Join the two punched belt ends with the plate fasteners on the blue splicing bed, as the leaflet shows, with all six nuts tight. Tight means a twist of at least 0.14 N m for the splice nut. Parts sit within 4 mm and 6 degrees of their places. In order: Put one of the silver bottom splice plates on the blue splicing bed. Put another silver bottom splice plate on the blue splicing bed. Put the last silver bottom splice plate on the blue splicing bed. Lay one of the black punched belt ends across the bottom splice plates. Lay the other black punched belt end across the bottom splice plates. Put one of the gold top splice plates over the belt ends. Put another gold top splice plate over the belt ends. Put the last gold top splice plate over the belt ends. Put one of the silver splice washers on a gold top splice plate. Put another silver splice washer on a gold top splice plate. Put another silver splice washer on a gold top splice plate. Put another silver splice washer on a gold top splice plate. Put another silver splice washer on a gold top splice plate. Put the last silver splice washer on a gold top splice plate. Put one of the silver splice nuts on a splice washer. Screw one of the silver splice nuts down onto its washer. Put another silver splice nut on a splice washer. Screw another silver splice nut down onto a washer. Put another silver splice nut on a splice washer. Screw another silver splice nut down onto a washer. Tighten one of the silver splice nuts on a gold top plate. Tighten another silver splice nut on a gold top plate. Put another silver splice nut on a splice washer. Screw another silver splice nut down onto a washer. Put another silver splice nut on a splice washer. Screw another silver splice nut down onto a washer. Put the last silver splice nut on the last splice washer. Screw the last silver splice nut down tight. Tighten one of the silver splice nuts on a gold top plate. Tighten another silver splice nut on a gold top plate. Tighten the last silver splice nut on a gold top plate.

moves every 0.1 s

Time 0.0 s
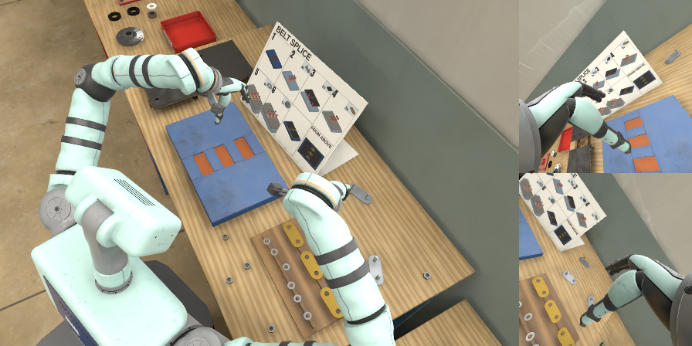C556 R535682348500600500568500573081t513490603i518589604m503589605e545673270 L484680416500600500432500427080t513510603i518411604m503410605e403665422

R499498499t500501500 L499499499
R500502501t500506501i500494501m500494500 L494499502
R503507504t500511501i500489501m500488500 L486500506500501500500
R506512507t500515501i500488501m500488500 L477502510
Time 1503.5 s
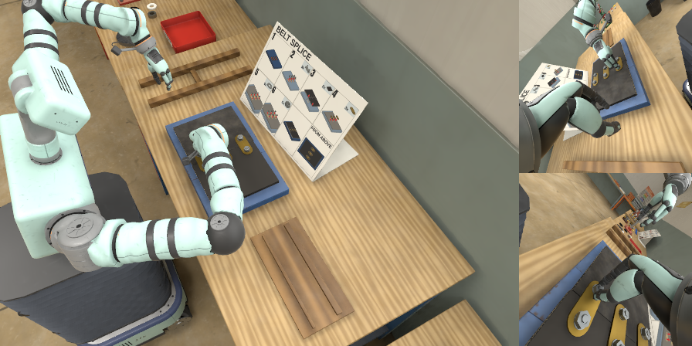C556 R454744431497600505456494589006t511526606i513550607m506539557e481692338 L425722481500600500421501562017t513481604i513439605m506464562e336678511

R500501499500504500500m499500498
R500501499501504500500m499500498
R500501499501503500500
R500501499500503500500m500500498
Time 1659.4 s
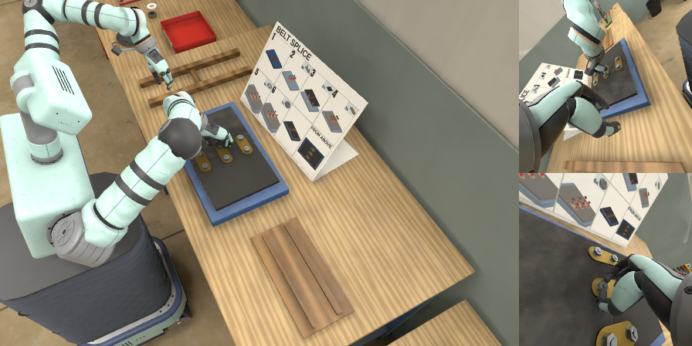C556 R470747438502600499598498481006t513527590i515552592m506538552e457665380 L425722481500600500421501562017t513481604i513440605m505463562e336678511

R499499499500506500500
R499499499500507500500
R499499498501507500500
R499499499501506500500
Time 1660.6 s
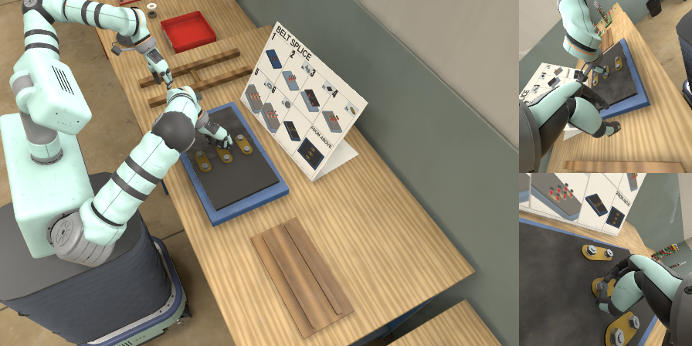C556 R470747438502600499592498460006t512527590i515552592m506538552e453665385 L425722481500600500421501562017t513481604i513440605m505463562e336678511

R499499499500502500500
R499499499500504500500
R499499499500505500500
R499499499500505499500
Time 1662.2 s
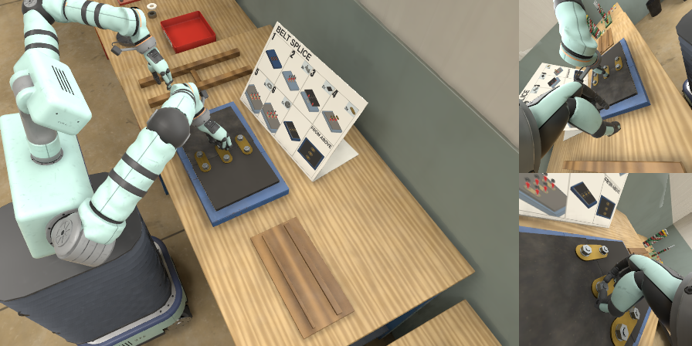C556 R470747438501600498583498444007t512526590i515552592m506538552e450665388 L425722481500600500421501562017t513481604i513440605m505463562e336678511

R499499499500505500500e494501506
R500498500500505499500
hold
hold
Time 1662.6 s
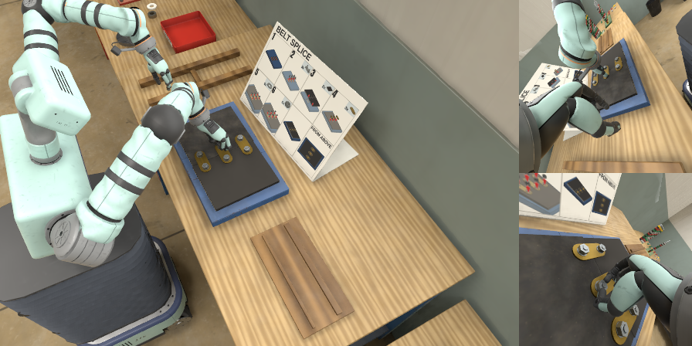C556 R470747438502600498580497440007t514526590i515552592m506538552e448665390 L425722481500600500421501562017t513481604i513440605m505463562e336678511

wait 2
Rt504509496i502491496
Rt499500500i500499500
Rt500499500i500501500
Rt500498500i499502500
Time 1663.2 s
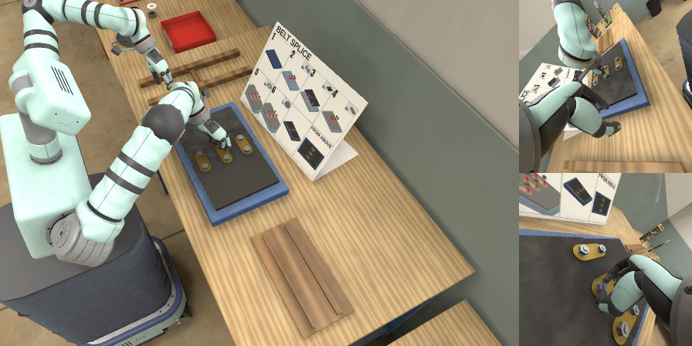C556 R470747438502600498580497439007t513526590i515552593m506538552e447665390 L425722481500600500421501562017t513481604i513440605m505463562e336678511

Rt501497500i500502499
Rt501496501i500503500
Rt500495500i499506499m500499504
Rt500497500i499505500m500499505
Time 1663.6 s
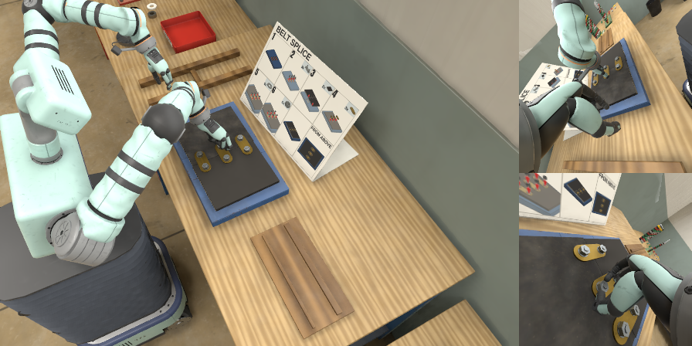C556 R470747439502600498579497439013t513521591i514556592m506538553e447665390 L425722481500600500421501562017t513481604i513440605m505463562e336678511

hold
Rt501500500i500501500m500500505
Ri500499500m500500505
hold
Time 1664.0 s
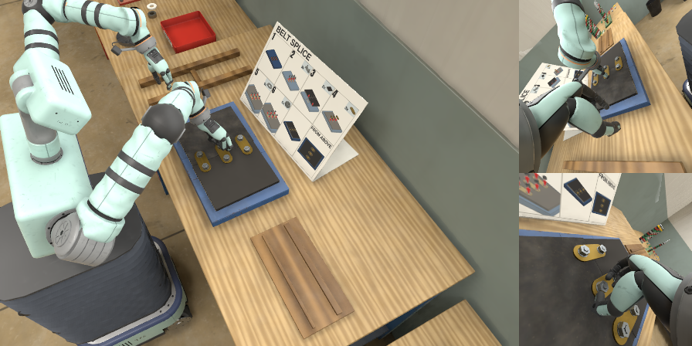C556 R470747439502600498579497439016t514520591i514559592m506537560e447665390 L425722481500600500421501562017t513481604i513440605m505463562e336678511

hold
Rm500500501
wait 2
R499499498500494500500
R499499498500488500500
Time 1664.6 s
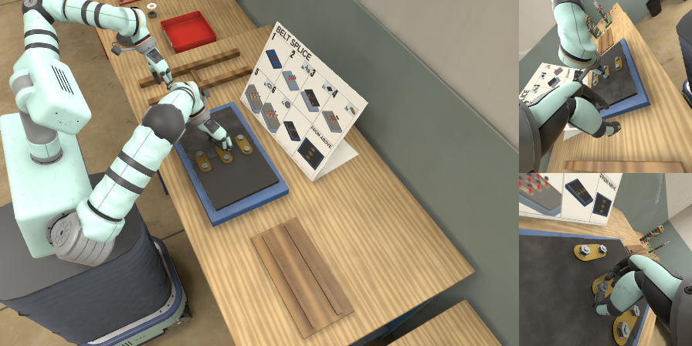C556 R470747439502600498582497442015t514520591i514558592m506537562e448665389 L425722481500600500421501562017t513481604i513440605m505463562e336678511

R499499498501487500500
R498498498500487501500
R499498499500486500500
R499499499500487500500
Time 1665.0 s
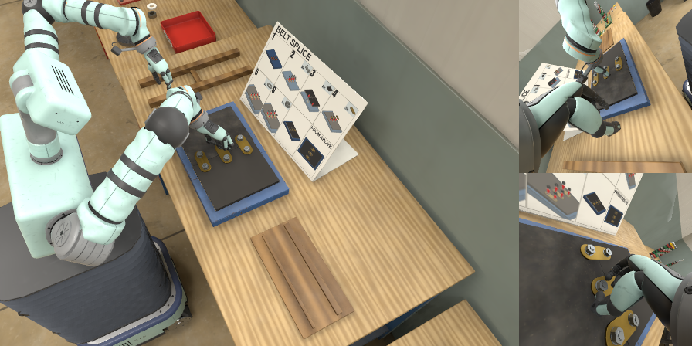C556 R470747438502600499592497461015t514520591i514558592m506537562e451663386 L425722481500600500421501562017t513481604i513440605m505463562e336678511

R499499498500493500500
hold
R500498499
hold
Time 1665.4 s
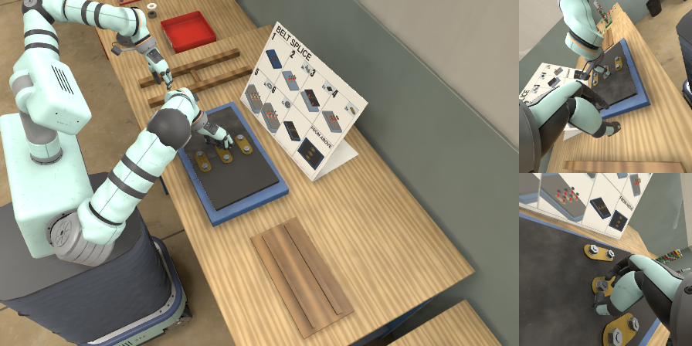C556 R470747438502600499594497466015t514520591i514558592m506537562e452663384 L425722481500600500421501562017t513481604i513440605m505463562e336678511

hold
Rt500503500i500497500
Rt501505500i501495500
Ri501495500
Rt500503500i501495500
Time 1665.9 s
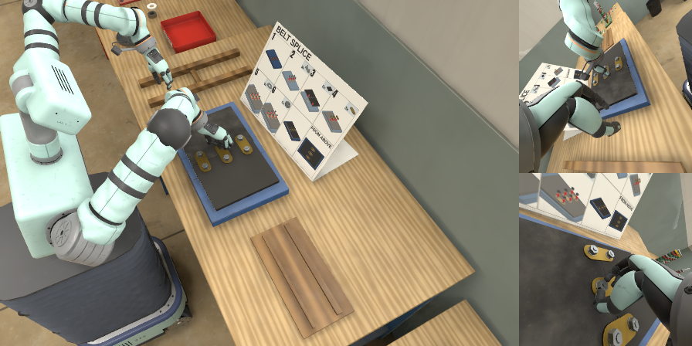C556 R470747438502600499594497466008t515525591i515554592m506537562e452663385 L425722481500600500421501562017t513481604i513440605m505463562e336678511

Rt500502500
Ri500500499
Rt500502500
Rt500503500
Rt500503500
Rt500501499i500497499
Rt501507496i502490496m500500498
Rt502513492i503485492m500500497
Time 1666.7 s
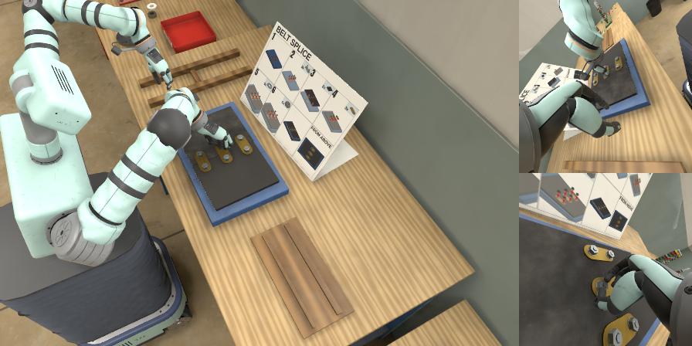C556 R470747438502600499594497466005t515527590i515553591m506537562e452663385 L425722481500600500421501562017t513481604i513440605m505463562e336678511

Rt502515491i503484491
Rt501516491i502484491m500500497
hold
Rt502516491m500500497
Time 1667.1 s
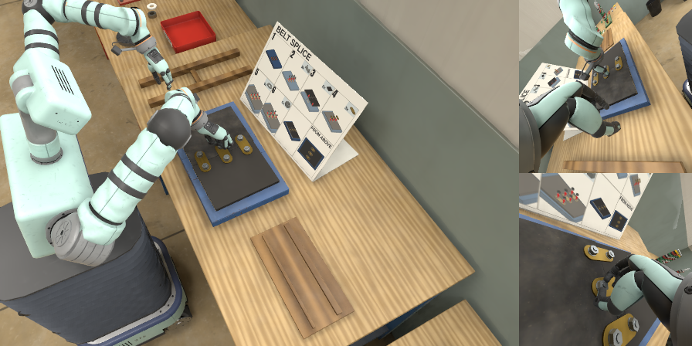C556 R470747439502600499594497466005t514528590i515553592m506537557e452663385 L425722481500600500421501562017t513481604i513440605m505463562e336678511

hold
R499499498500501500500
R499499498500504500500m500500498
R499499498500506500500
R499500498501507500500
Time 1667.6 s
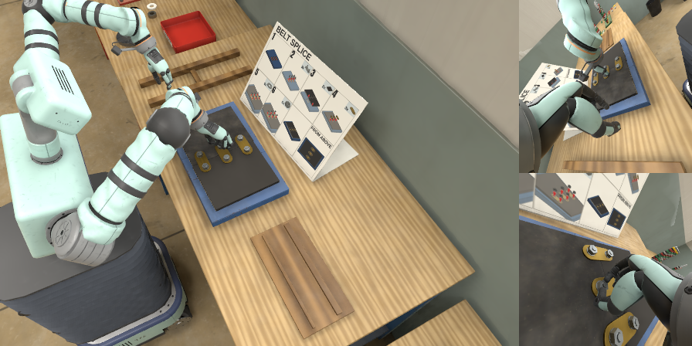C556 R470747439502600498592497462005t514528590i515553592m506537555e451663385 L425722481500600500421501562017t513481604i513440605m505463562e336678511

R499499498501507500500m500501498
R499499498500507500500
R499499498500507500500
R499499498500507500500
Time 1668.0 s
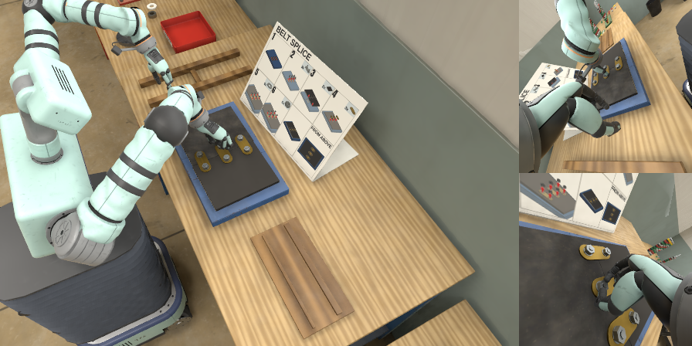C556 R470747439502600499588498453005t513528590i515553592m506538553e449663387 L425722481500600500421501562017t513481604i513440605m505463562e336678511

R499499498500508500500
R499499497500508500500
R499500497500506500500
hold
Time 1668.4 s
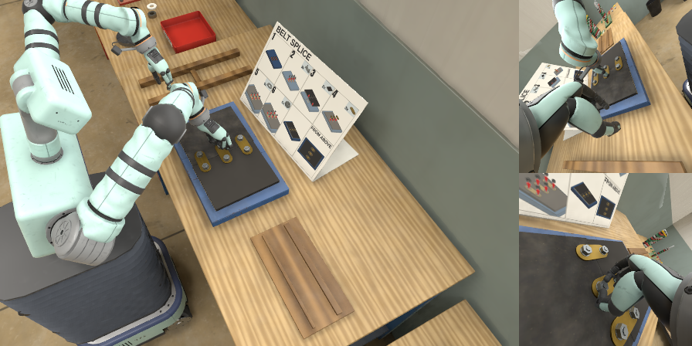C556 R470747439501600498583498444006t512527590i515553592m506538553e448664389 L425722481500600500421501562017t513481604i513440605m505463562e336678511

hold
Rt505513493i502487493
Rt502505498i501495498
Rt500499500i500501500
hold
R499499498t499498500i499503500
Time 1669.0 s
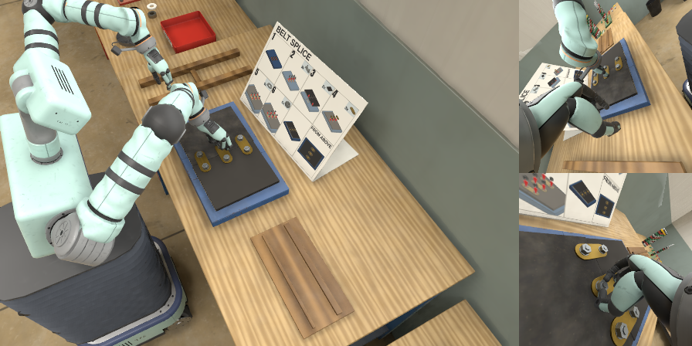C556 R470748438501600498583498444007t512526590i516553592m506538553e448664389 L425722481500600500421501562017t513481604i513440605m505463562e336678511

Rt499497501i499503500
Rt499494501i499505500m500500501
Rt501495501m500499504
Rt502497500m500500505
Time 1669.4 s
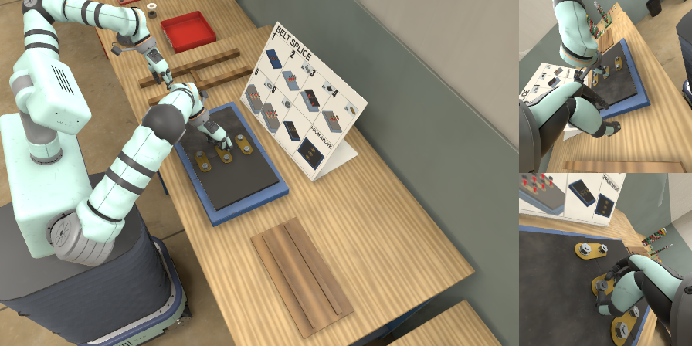C556 R470748438501600498582498443013t511522591i515557592m506538553e448664389 L425722481500600500421501562017t513481604i513440605m505463562e336678511

Rt502499499i499501500m500500505
Rm500500505
hold
Rm500499503
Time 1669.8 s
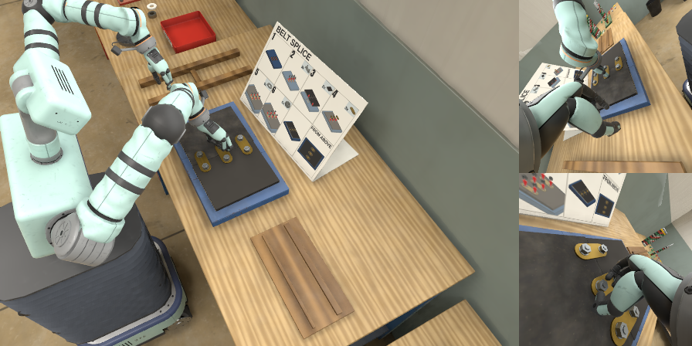C556 R470748438501600498582498443015t513520590i514559592m506537560e448664389 L425722481500600500421501562017t513481604i513440605m505463562e336678511

hold
hold
R500493499500499500500
R500486499500497500500
R500481498501496500500
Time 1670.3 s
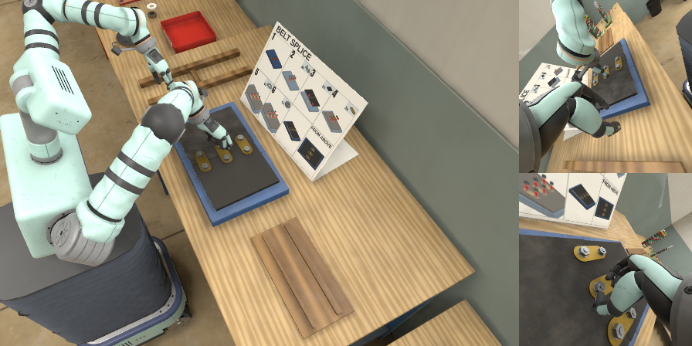C556 R470745438501600498584498445015t513520590i514559592m506537562e448663388 L425722481500600500421501562017t513481604i513440605m505463562e336678511

R500478496501494500500
R503474491500491500500
R506473487500490499500
R504483490500494500500
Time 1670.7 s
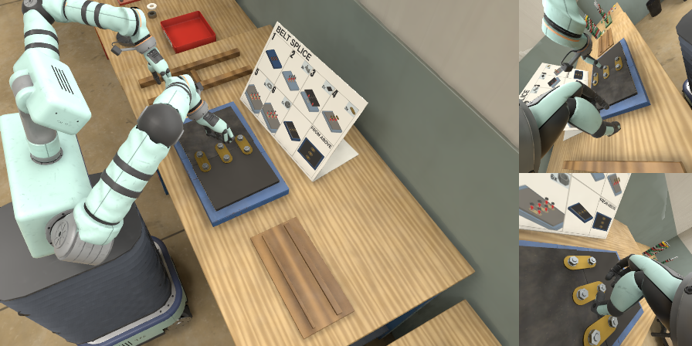C556 R471734435502600499590498456015t514520590i514559592m506537562e449655380 L425722481501600499421501562017t513481604i513440605m505463562e336678511

R501494496
hold
hold
hold
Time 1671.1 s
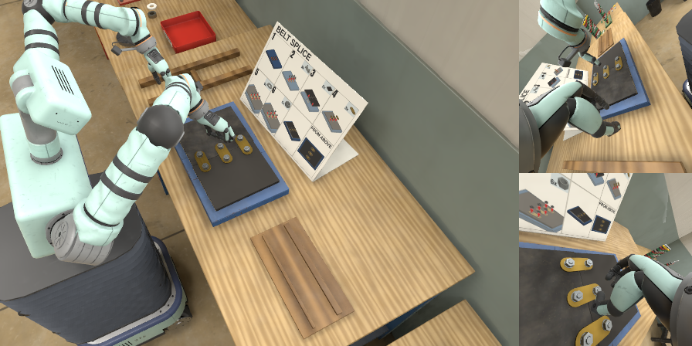C556 R472733435502600499590498457015t514520590i514559592m506537562e449654379 L425722481500600499421501562017t513481604i513440605m505463562e336678511

hold
R507490488500493500500t500494501i500505500
R514481479500487500500t498489501i499511500
R517479475500485500500t500487506i499515506
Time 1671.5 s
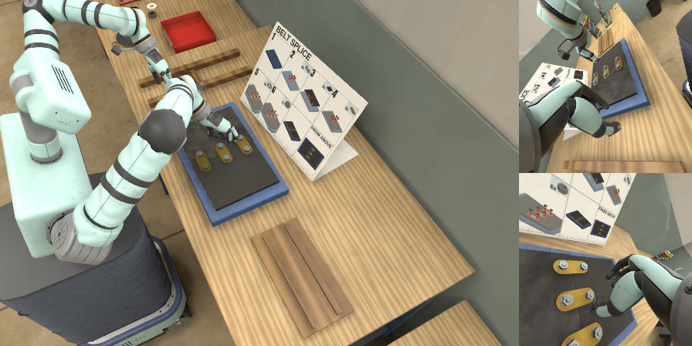C556 R475729431502600499594498466022t513516591i514564592m506537562e453652372 L425722481501600499421501562017t513481604i513440605m505463562e336678511

R518480474500485500500t500485510i499517512
R518481475500486500500t500487511
R516482478500486499500i500505506
R514484480500488499500
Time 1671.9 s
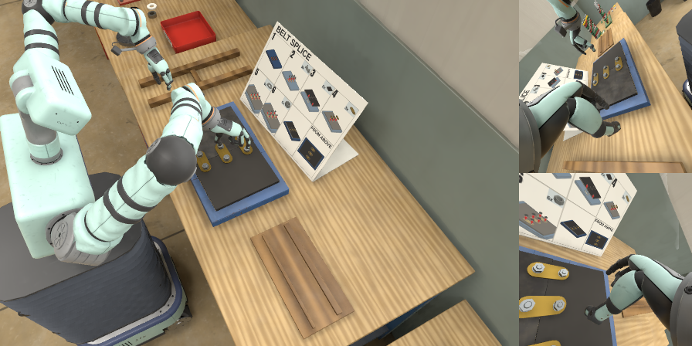C556 R483721420503600500599497489047t513499603i513581604m506537562e459650353 L425722481501600500421501562017t513481604i513440605m505463562e336678511

R513486481500490500500i500500501
R510489484500492500500
R508492488500494500500
R504495493
